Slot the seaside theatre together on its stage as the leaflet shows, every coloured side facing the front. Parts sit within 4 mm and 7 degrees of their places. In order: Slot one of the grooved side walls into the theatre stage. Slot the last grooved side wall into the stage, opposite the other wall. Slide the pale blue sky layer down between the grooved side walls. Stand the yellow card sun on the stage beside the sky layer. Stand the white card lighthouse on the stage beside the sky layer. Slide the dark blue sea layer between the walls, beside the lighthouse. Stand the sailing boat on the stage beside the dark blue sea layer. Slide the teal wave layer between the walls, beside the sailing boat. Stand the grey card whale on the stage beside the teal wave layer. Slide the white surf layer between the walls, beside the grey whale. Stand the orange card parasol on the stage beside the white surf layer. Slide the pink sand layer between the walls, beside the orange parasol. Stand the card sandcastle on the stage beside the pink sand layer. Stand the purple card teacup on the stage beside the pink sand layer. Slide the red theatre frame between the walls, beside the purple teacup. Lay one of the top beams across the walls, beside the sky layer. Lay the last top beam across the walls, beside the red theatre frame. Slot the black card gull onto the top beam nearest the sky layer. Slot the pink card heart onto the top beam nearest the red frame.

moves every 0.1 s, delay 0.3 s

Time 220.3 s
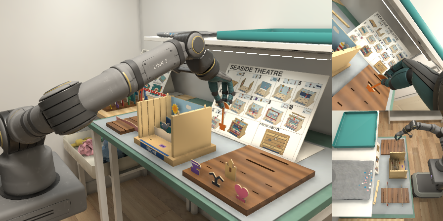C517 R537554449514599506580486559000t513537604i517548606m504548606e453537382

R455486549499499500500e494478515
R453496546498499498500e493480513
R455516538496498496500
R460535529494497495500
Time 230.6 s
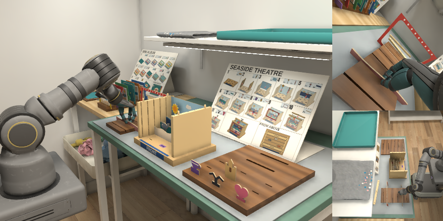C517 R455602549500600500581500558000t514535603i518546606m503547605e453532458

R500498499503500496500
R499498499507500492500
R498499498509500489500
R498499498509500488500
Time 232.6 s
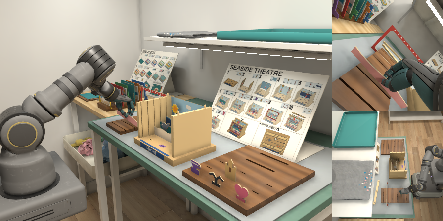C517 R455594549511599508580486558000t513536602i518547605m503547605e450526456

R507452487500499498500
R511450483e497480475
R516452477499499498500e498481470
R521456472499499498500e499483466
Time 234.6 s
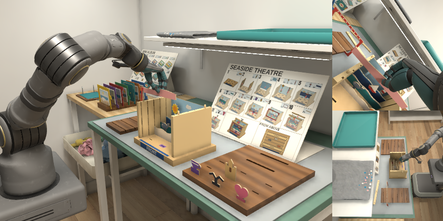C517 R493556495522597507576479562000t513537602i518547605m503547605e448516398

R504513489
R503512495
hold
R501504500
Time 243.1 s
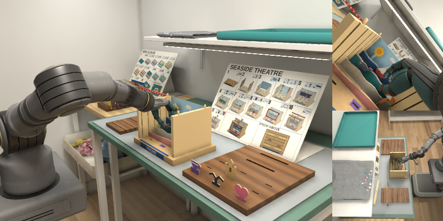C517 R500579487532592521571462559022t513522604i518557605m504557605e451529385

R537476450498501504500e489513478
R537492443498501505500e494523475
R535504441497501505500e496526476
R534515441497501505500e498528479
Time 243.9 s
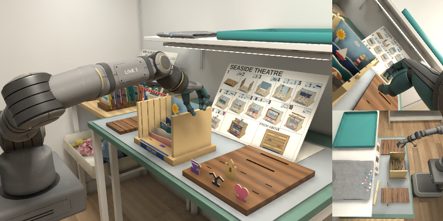C517 R524564456524596516575471559023t513522604i518557605m504557605e441531375

R531539457496502506500
R527538465496502506500
R523536473497502505500
R515535484498501503500
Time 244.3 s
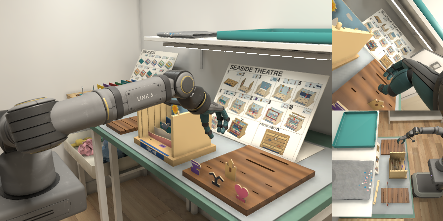C517 R535575437517598512578479558023t513522604i518557605m504557605e443541371

R508533493e506515501
R502528498e503513499
R500521500499500500500e502511499
R500513501e500506499
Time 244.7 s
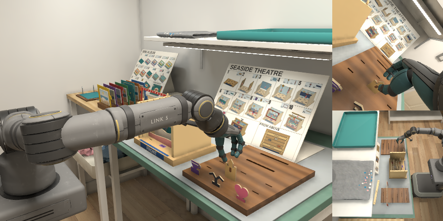C517 R542588428511599509580486558023t513522604i518557605m504557605e447548371

R500506501e501503500
hold
hold
hold
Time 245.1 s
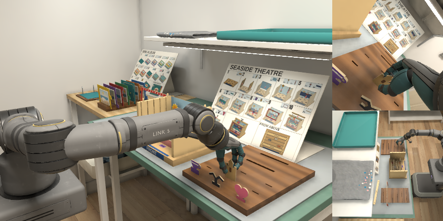C517 R542596428511599508580486558023t513522604i518557605m504557605e448552371

Rt500506500i500494500m500494500
Rt501514499i500492500m499491501
Ri500492500m500490500
Ri500493500m500494500
hold
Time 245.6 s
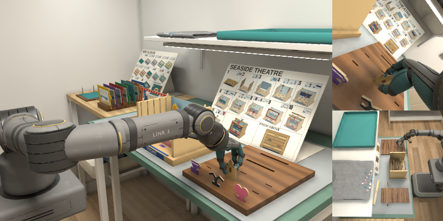C517 R542596428511599508580486558017t513524604i518554605m504555605e448552371

Rt500503500
Rt500505499i500496499m500498499
Rt500507499i500495498m500497499
Rt500508498i500493498
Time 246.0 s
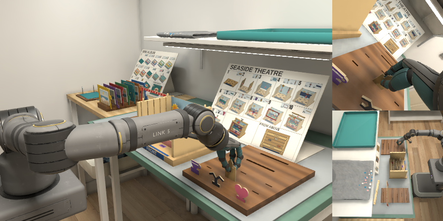C517 R542596428511599508580486558001t514534604i518547606m504548605e448552371

Rt500509497i499492497m499496499
Rt500509496
Rt500510495i499491496
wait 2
R500499500
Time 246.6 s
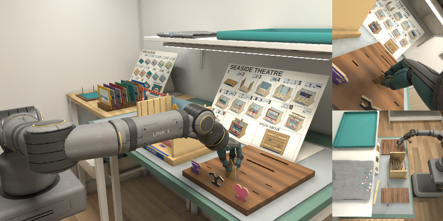C517 R542596428511599508580486558000t513535604i518546606m502547606e448552371

R500497500
R500494500
R500491501
R500489501
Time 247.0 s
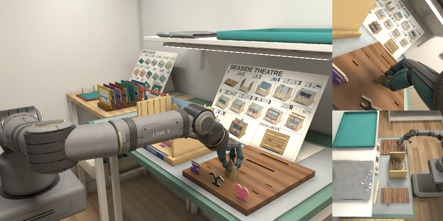C517 R542596428511599508580486558000t513535604i518546605m502546606e448552371

R500488500
hold
R501496500
hold
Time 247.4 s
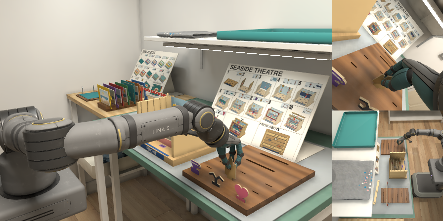C517 R542593428511599508580486558000t513535604i518545605m502546606e447551371

hold
hold
R492492505
R484483510
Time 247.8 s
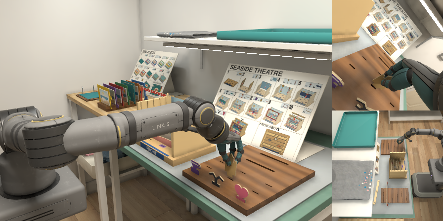C517 R542591428511599508580486558000t513535604i518545605m502546606e447550371

R473474516501500501500
R464468520
R457465524e478476493
R453464526501500501500
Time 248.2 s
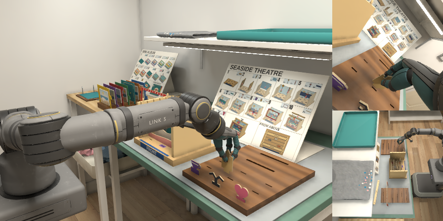C517 R539588430512599508580486558000t513535604i518545605m502546606e446548371

R451466527501500502500
R449468529501500502500
R448471532502500502500e479479500
R448476534502500502500e482482502
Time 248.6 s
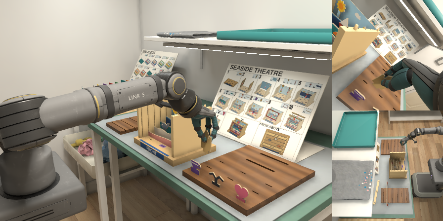C517 R524576438511599509581486557000t513535604i518545605m502546606e439539369

R450484539502500503500
R453492544502500503500
R458503550502500503500
R464513553503500503500
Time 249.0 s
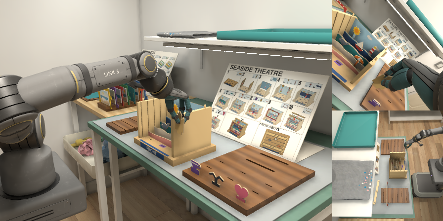C517 R506566449509599511581486557000t513535604i518545605m502546606e431531369

R471521555e514474530
R477527555502499502500e518472538
R483531555e520471547
R486532553502500501500e518472553
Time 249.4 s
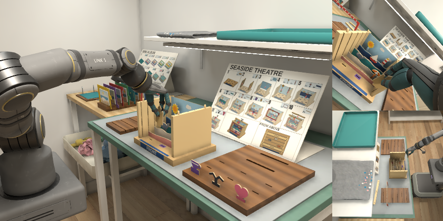C517 R492567467506599513582487556000t513535604i518545605m502546606e430523374

R490530549
R493527542
R496523534501500501500
R498519525
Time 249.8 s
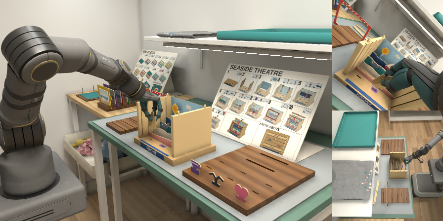C517 R485578486504599515582488556000t513535604i518545605m502547606e437513389

R499515515
R500513507
R500512502
R500511501
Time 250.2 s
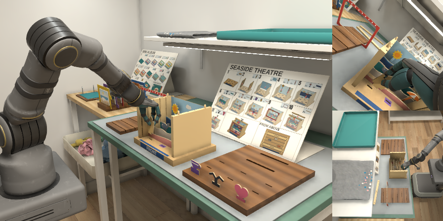C517 R484586497503599516582488556000t513535604i518545605m502547606e442509405

R500508500
hold
hold
hold
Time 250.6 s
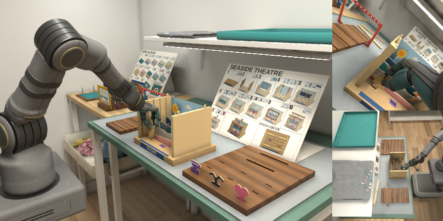C517 R484590499503599516582488556000t513535604i518545605m502547606e444509408

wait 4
R501499501
R501500501
R501501501
R501502500
R501502500
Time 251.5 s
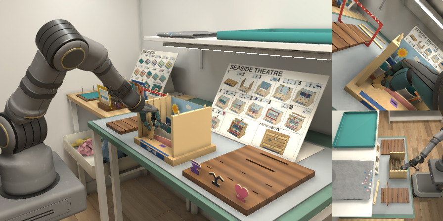C517 R484591499504599516582488556000t513535604i518545605m502547606e445510408

R501502499
R501502498500500499500
R501502499498501498500
R499503501496502495500
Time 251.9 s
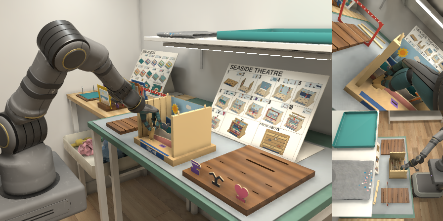C517 R484592499504599516582488556000t513535604i518545605m502547606e445510408

R497504503494502494500
R496505504493501493500
R497505504493501493500
R498504503495501495500
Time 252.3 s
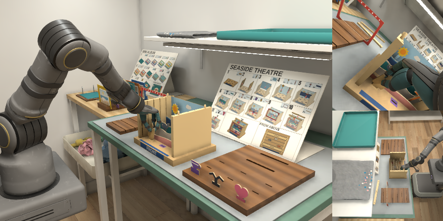C517 R484593499507599513582487555000t513535604i518545605m502547606e445510409

R499503502497501497500
R500502501498500499500
hold
hold
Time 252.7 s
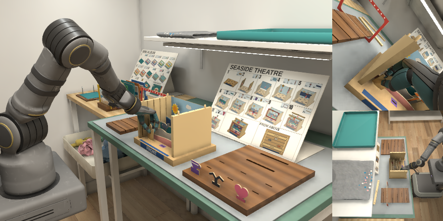C517 R483594500514599506582485555000t513535604i518545605m502547606e446509415

hold
Rt498489500i500506500m500502500
Rt498486500i500508500m500503500
Rt499486499i500508500m500504500
R500500500t499493500i500503500m500501500
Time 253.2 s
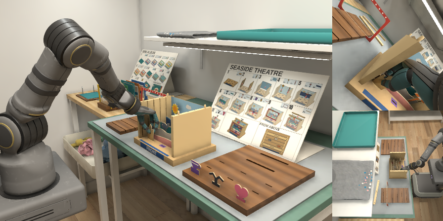C517 R483595500515599504582485555000t513535604i518545605m502547606e446509416

Rt500502501i500498501m501500500
Rt500505501i500496500
Rt500505501i500497500
hold
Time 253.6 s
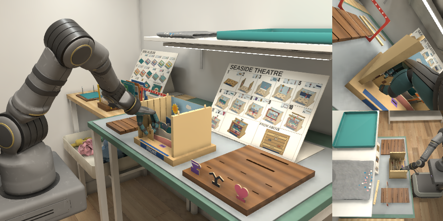C517 R483595500515599504582485555017t511522603i518553605m502550606e446509416

Rt500502500
hold
hold
R501488500t502495500i500507500m500507499
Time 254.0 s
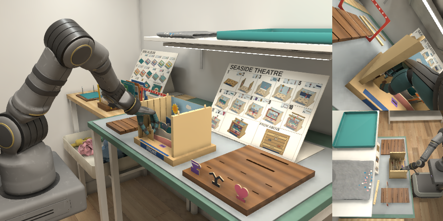C517 R483595500515599504582485555010t511527604i518549605m503549606e446509416

R501476498t502494500i500508500m500508499
R500467493m500507500
R499467483501500500500e474489476
R500473466e475496458
R502479448501499500500e478507440
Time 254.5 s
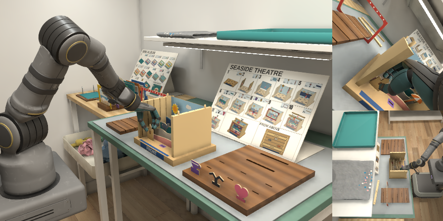C517 R483590500515599504582485555019t513523604i518555605m503555605e444508415

R505484436501499499500
R509488431
R514493431501500499500
R519499432501500499500
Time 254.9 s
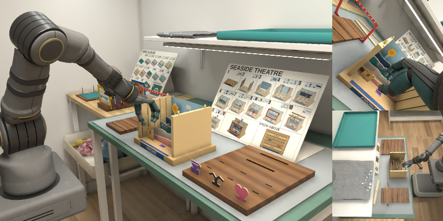C517 R483581487515599506582484556023t513522604i518557605m503557605e435506403

R526505435502499500500
R532509438
R540514445502499499500
R546519452
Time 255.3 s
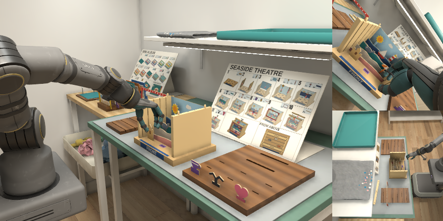C517 R488579463517598508581482556023t513522604i518557605m503557605e425516378

R550523462502499498500
R551524471502499499500
R546524480502499498500
R538523488e525522499
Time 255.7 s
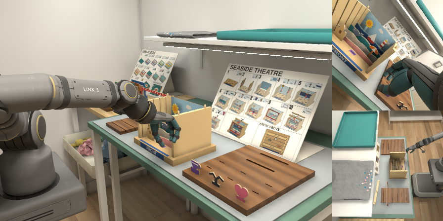C517 R501584444517598510580480556023t513522604i518557605m503557605e420527367

R524521494501500499500e518516500
R512518498
R504512500
hold
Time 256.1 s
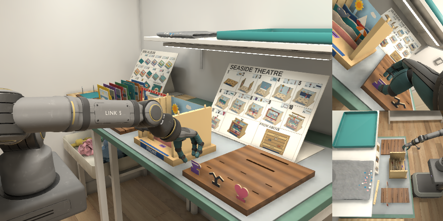C517 R516592437518597513579477557023t513521604i518557605m503557605e428535365

hold
hold
Rt500506500i500494500m500494500
Rt502516499i500492500m500491500
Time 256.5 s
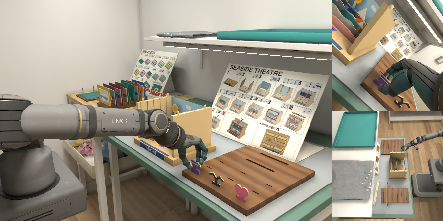C517 R518596437519597514579477557023t513521604i518557605m503557605e431538365

Ri500492500
Ri500494500
hold
Rt500504499i500497500m501498500
Rt500506498i499495499m501497499
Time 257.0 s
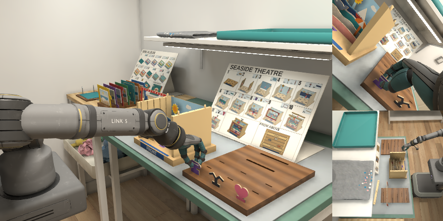C517 R518596437519597514579477556004t514533604i518550605m503550606e431538365

Rt499508497i499493499
Rt499509496i499492498m500496498
Rt499510495i499492497
Rt500511494i500497498
